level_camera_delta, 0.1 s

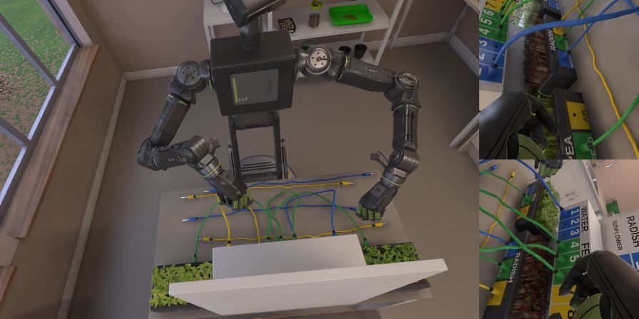R -87 757 322, -6 89 -46, 96 -7 -26, 12, tips 18 28 106, 18 66 108, 6 44 74, -10 40 66, -21 40 59. L 363 901 332, 16 88 -44, 93 2 38, 12, tips 17 -28 107, 17 -66 108, 6 -43 74, -10 -41 66, -22 -39 60. Base. Camera 1035, -8 83 55, 100 10 0

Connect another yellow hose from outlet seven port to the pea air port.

R466510505508516502500t500500500i500500500m500500500r500500500l499500499 L511493506507483505500t500500500i500499500m500500500r500500500l500500499 B500500500
